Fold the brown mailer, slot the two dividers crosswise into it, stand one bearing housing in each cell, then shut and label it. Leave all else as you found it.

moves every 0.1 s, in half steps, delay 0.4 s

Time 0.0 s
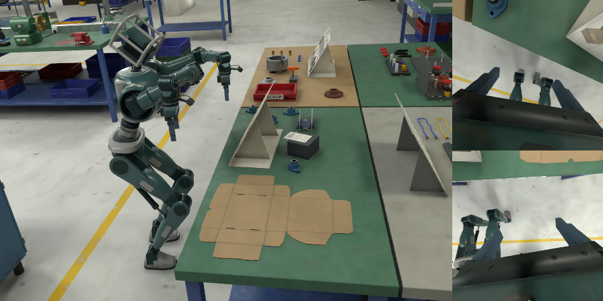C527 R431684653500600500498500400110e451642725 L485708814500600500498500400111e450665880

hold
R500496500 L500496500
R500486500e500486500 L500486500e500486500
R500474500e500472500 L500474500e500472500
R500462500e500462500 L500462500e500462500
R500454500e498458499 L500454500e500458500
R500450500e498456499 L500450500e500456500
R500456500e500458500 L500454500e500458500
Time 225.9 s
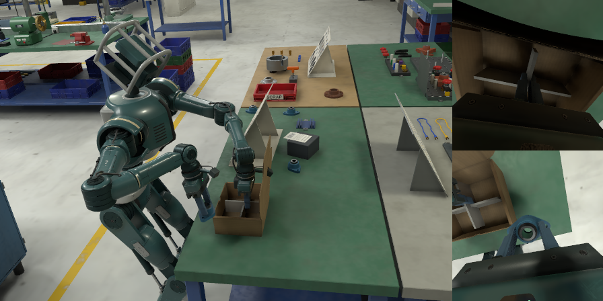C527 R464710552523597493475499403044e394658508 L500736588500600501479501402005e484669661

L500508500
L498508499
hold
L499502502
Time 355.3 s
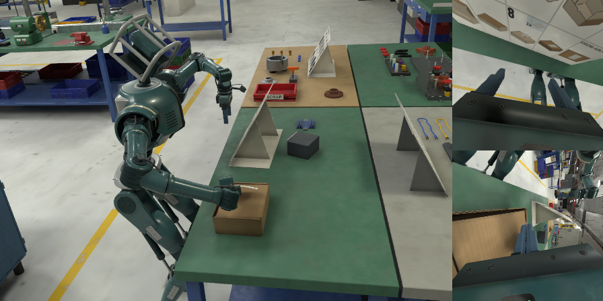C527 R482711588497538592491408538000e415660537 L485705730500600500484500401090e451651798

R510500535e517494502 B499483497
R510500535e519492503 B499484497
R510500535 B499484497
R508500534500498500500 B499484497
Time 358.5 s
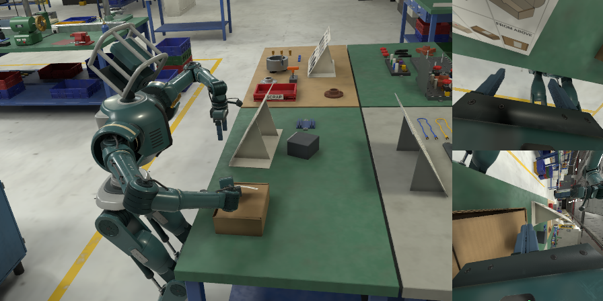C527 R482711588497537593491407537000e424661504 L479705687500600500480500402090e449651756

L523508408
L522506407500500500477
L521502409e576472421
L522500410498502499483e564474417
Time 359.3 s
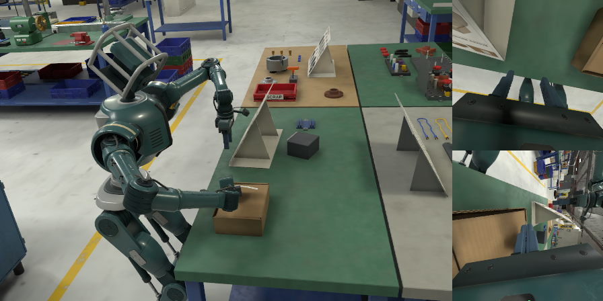C527 R482711588497537593491407537000e424660504 L485707661500600501479501402051e471643737

L520508410e530502412
R500500500 L517506411497500501491e525504413
R503510504497502501500 L518510414e520506418
R506522506495502502500 L519514419498502499495
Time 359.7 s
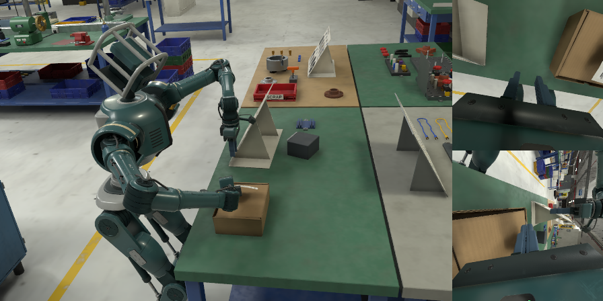C527 R482711588497537593491407537000e424660504 L490708641500600501479501402028e483640718

R506528506493502501500 L518512421
R503526506493502501500 L516508422498500499493
R501518503495502502500 L516508422
R501512498495502502500 L516512425
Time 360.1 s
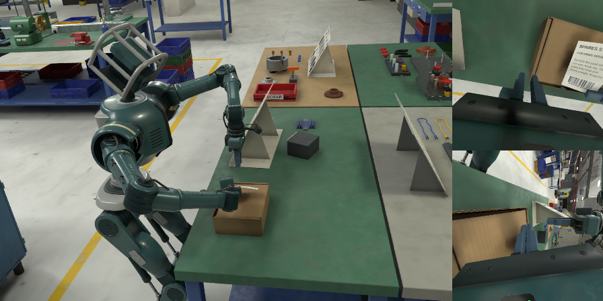C527 R483713588497538592492408538000e424661504 L494710622499600500479500402010e489641698

R500510496495500502500 L511518442
R497512496 L504522463
R497514496496500503500 L503524474
R499512497495500502500 L504522477
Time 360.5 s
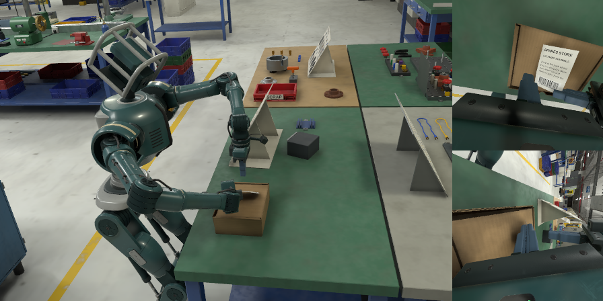C527 R483718589498543590493410543000e427661505 L498712604499600500479500402000e490644681

R501506498 L503514486501500498500
hold
hold
hold
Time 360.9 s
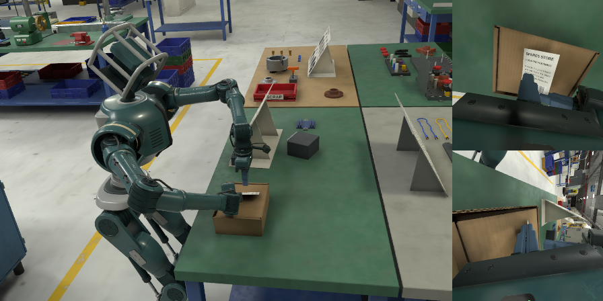C527 R483721588497546589494411545000e427661505 L499717596500600500479500402000e489648670

R497502501500504500500 L500502500
R496502500500508500500 L501506498
R496500500500510500500 L501510498
R497500501500510500500 L502510496
R497500501500510500500 L502510496
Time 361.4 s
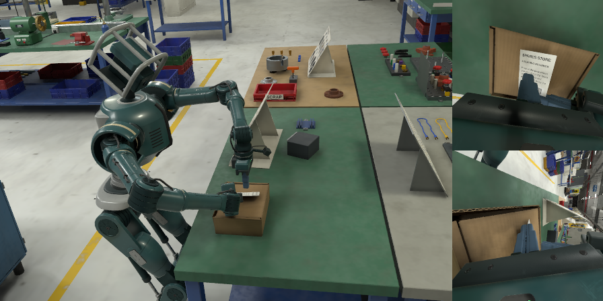C527 R483721588497547588494412546000e427661505 L499718595500600500479500402000e489649668

R497498501500510500500 L501508498
hold
L500502500
hold
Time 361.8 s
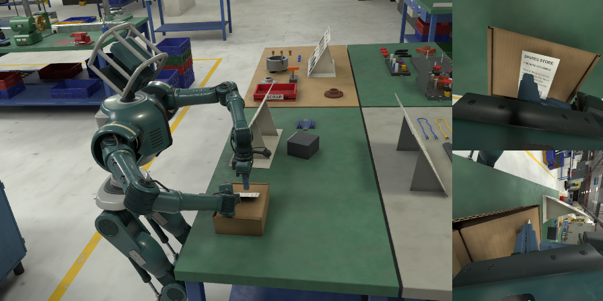C527 R482721588503547588497412547000e424661504 L499719594500600500479500402000e489650667

hold
L500508500
L500516500
L501520498
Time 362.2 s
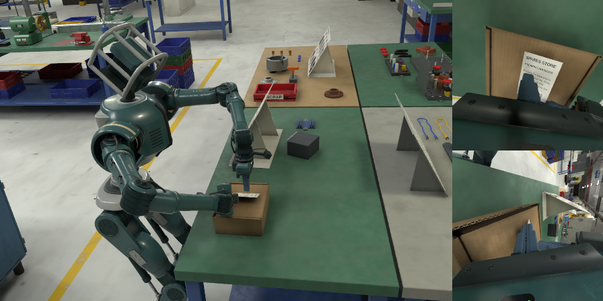C527 R482721588507547588499412547000e422661503 L500721594500600500479500402000e489651667

L501520498
L500516500
L502512501
L500510500
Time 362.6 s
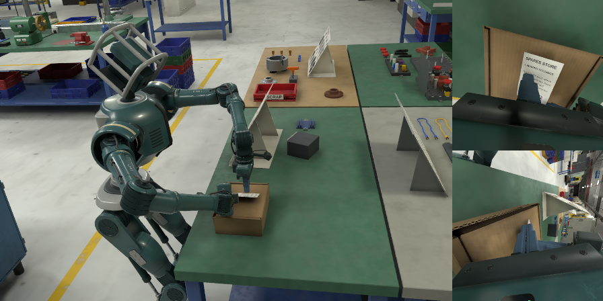C527 R482721588507547588499412547000e422661503 L500722594500600500479500402000e489652667

L500512500
hold
hold
L500506504
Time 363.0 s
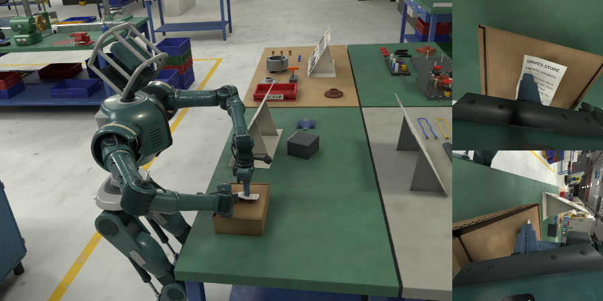C527 R482721588507547588499412547000e423661503 L500726594500600500479500402000e489654666

hold
R501496498501502498514
R500496496501502498510
R501496494501502498519
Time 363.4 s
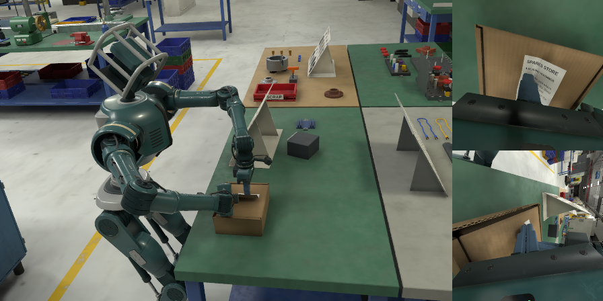C527 R482722589506547588500412547000e423661503 L500727593500600500479500402000e489654666

R500498496500500500500
R500496496500500500508
R499492486
R498488474
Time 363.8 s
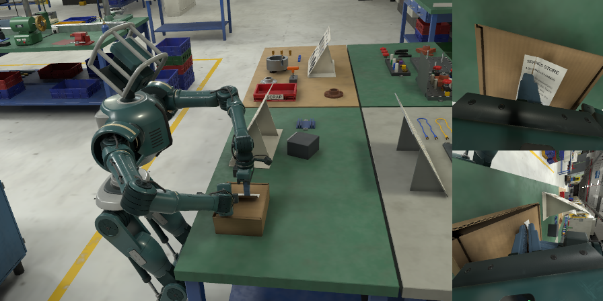C527 R482721588507546588500412547010e422661503 L500727594500600500479500402000e489654666

R497484469
R496480466500500500518
R494464453
R491452442
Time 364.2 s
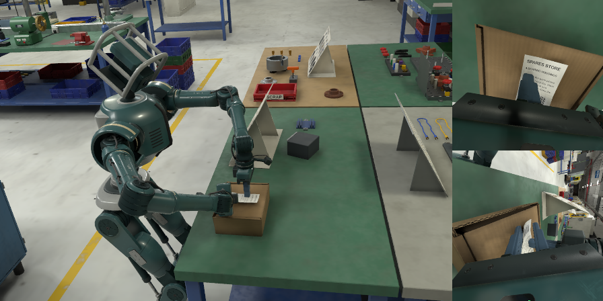C527 R482720586508546588499411547022e421660502 L500727594501600500478500402000e489654666

R494468460
R499490486
hold
hold
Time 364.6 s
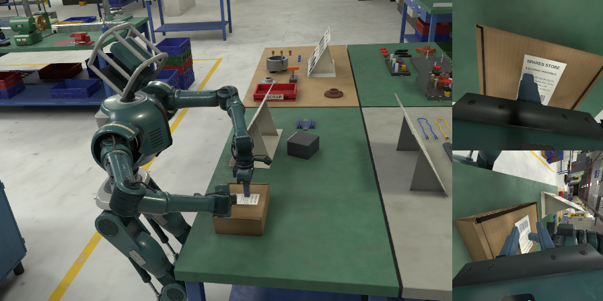C527 R481715578508546588499411547040e414659500 L500727594501600500478500402000e489654666

L501488503
L499474502
L492478489
L485492478
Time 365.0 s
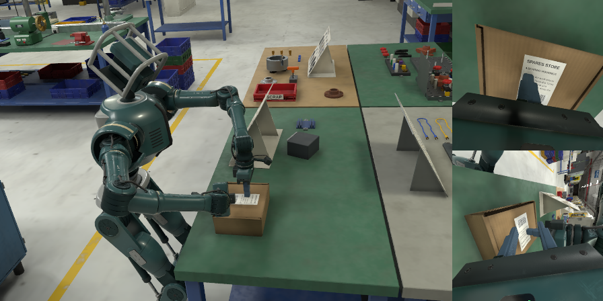C527 R480710573508546588499411547040e410657499 L500727594501600500478500402000e489654666

L480500473
L481502476
L488508484
L497516494
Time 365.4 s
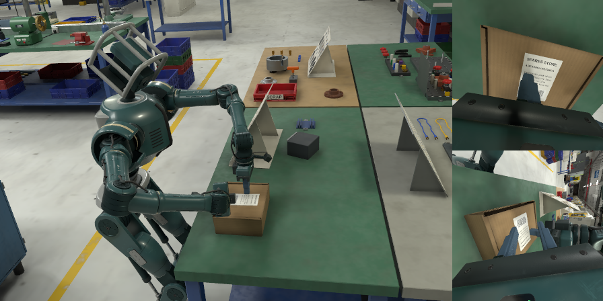C527 R480710573508546588499411547040e410657499 L499723593500600500479500402000e489653666

L503520499
L502518501
L500510500
hold
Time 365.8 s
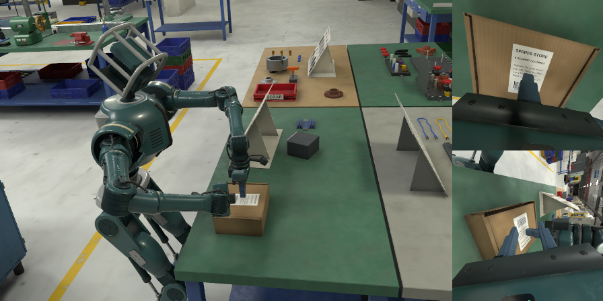C527 R480710573508546588499411546040e410657499 L495724588500600500478500402000e487653661

L498490499
L501476498
L518478496
L533492493
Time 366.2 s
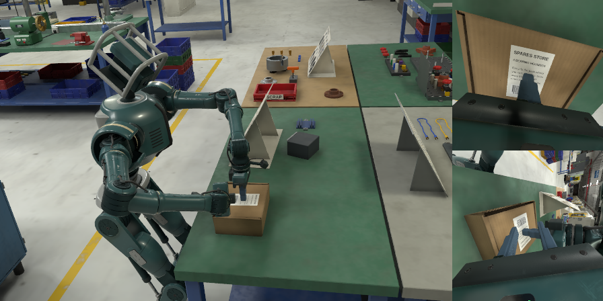C527 R480710573508546588499411547040e410657499 L496727588500600500479500402000e487655661

L539498492
L538500493
L523506495
L509514496
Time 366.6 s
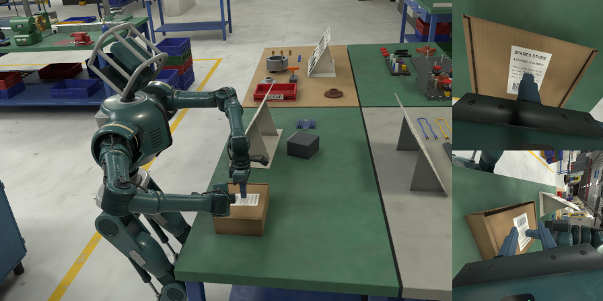C527 R480710573508546588499411546040e410657499 L497724588501600500479500402000e487654661

L504520497
L503520499
L502512501
L502504501
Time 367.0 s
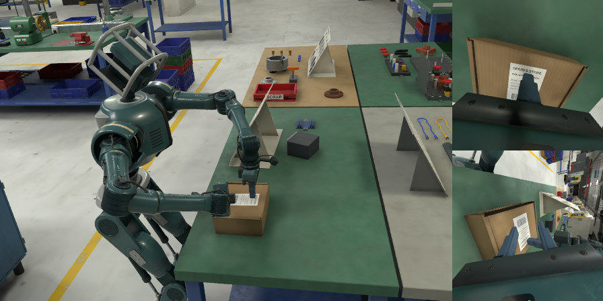C527 R480711573508546588499411547040e410657499 L505724586500600500479500402000e486655658

L502492501
L496478503
L467480509e506474519
L434492516
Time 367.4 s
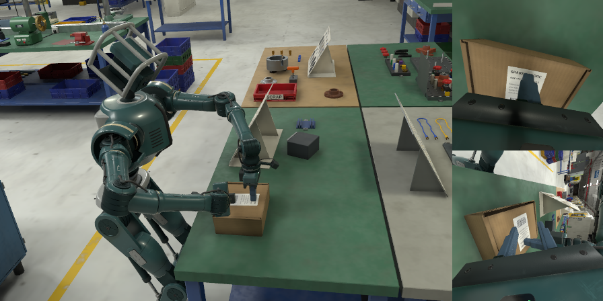C527 R480710573508546588499411547040e410657499 L505727586500600500478500402000e486657657

L417500518
L420500517
L450508511
L482516504
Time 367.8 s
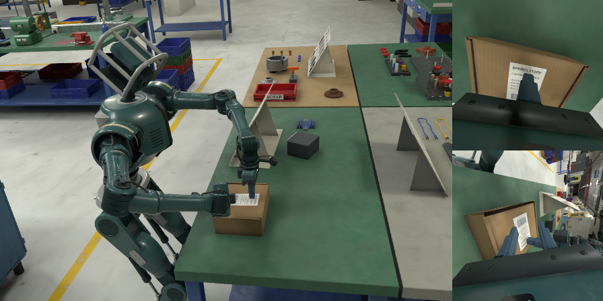C527 R480711573508546588500411546040e410657499 L502724587500600500479500402000e486654659

L497520501
L500518500
L500512500
L500502500
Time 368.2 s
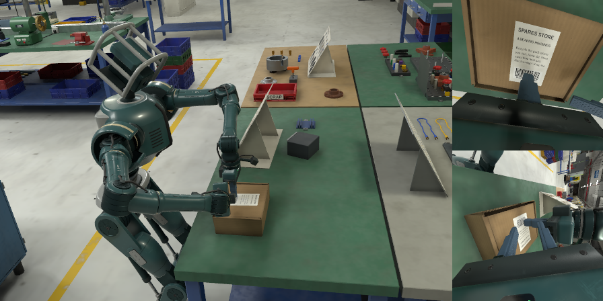C527 R480710573508546588499411546040e410657499 L487724590501600500478500402000e488651663

L500490500
L500476500
L500478500
hold
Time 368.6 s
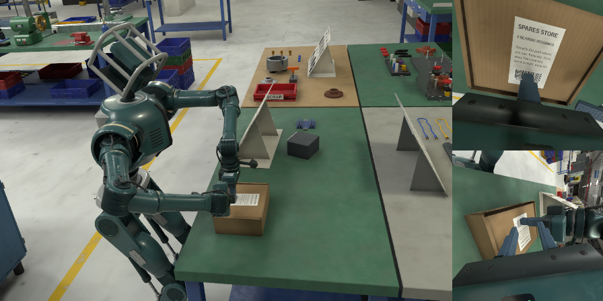C527 R480710573508546588499411547040e410657499 L486727590501600500479500402000e488653663

hold
hold
R498486474500500500510 L498500499500500500521
R498472449500500500520 L496498498500500500540
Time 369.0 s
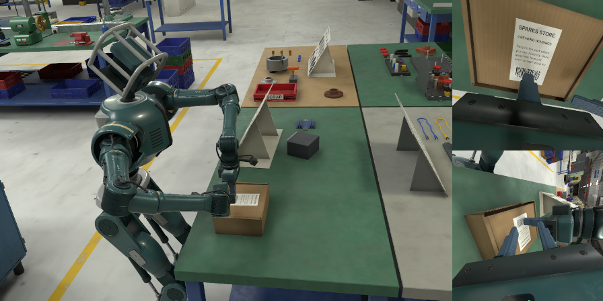C527 R480710573508546588499411546040e410657499 L486724590500600500479500402000e488651664

R496466441 L496498500500500500540
R492468443500500500515 L497498501500500500535
R475466454
R455464466500498500511 L498500499
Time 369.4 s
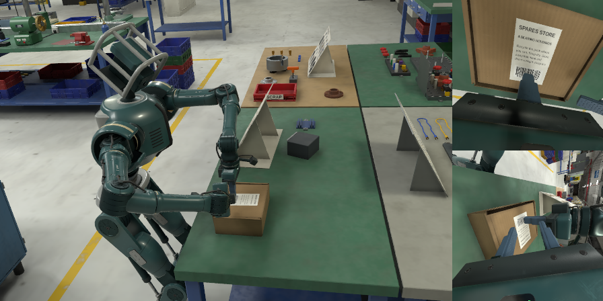C527 R480708569508546588499411547051e409657499 L486724590500600500479500402004e488651664

R446464470
R447464471500500500511 L497504501
R448462469 L497512501
R452466471 L499518502
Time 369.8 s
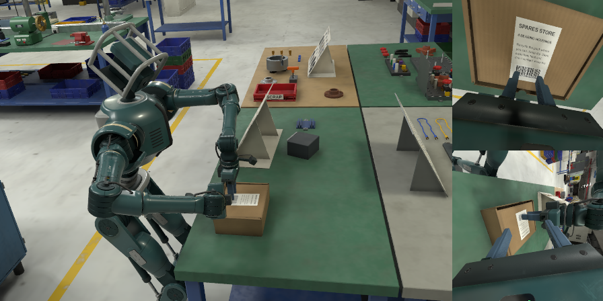C527 R476701558508546588499412547075e401657497 L486723590500600500479500402040e488651664

R471480482 L500520500
L500520500
L500514500
L500508500
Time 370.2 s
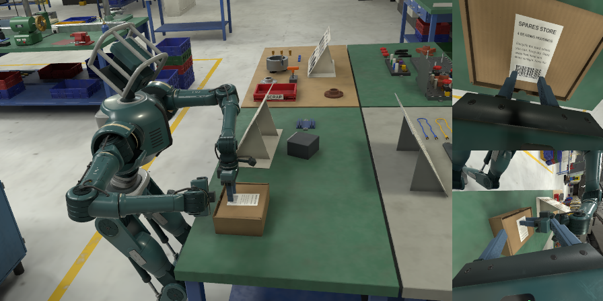C527 R464693551508547588499412547090e386658497 L485725590500600500479500402043e488651663

L500492500
L503478499
L518476496
L536486492
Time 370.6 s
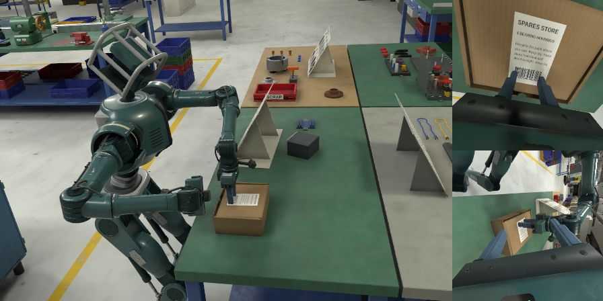C527 R461691550508547588499412547090e382659497 L485727590501600500479500402043e488653663

R500500500 L547494489
L544500490
L526508494
L509518496
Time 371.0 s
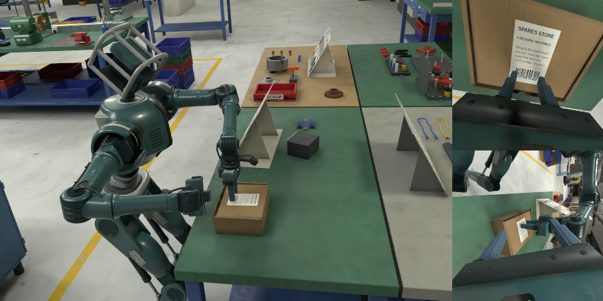C527 R461691550508546588499412547090e382659497 L488724590500600500479500402043e488651663

L501522498
L500520500
L500512500
L500506500
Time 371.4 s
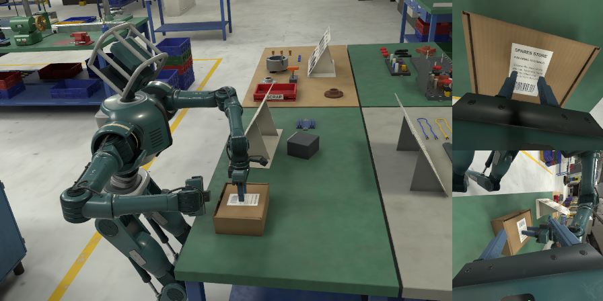C527 R461691550508546588499412547090e382659497 L495725588500600500479500402043e487653661

L501490498
L504474497
L519476494
L534492492
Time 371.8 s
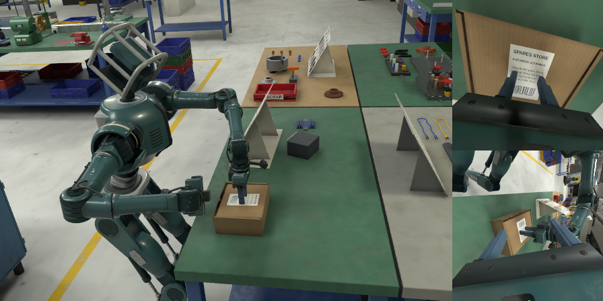C527 R461691550508546588499412547090e382659497 L495727588500600500479500402043e487655661

L542500489
L542500489
L526506494
L508516498
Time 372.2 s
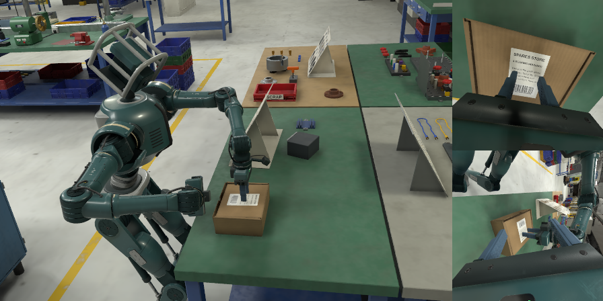C527 R461691550508546588499412547090e382659497 L498723587500600500479500402043e487653660

L502522501
L499522502
L499514502
L499508502
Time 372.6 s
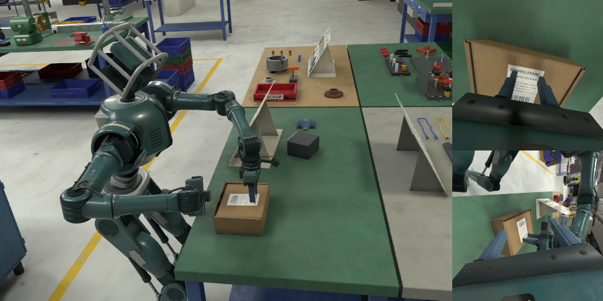C527 R461691549508546588499412547090e382659497 L505724585500600500479500402043e486656657

L499494502
L499478502
L500476500
hold
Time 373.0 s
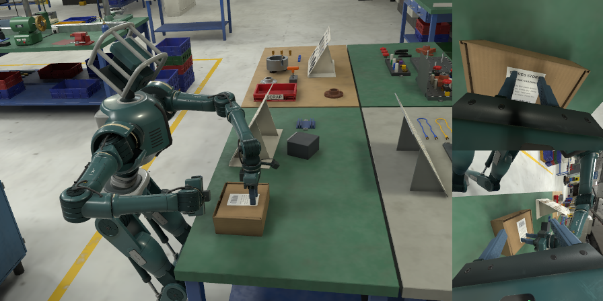C527 R461691550508546588499412547090e382659497 L505727585501600500479500402043e486657657

hold
hold
L500508500
L501514503
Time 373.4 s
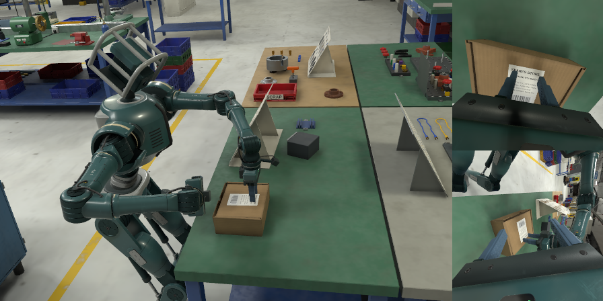C527 R461691550508546588499412547090e382659497 L505723586500600500479500402043e486656657

L501518503
L499516502
L500510500
L500504500
L496504500
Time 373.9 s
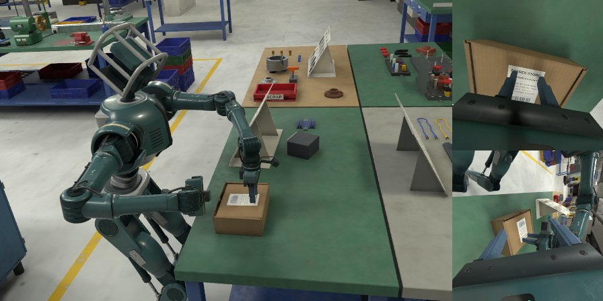C527 R461691550508546588499412547090e382659497 L505725586500600500479500402043e486656657

L493504501
L487504502
L485504503
L487504502
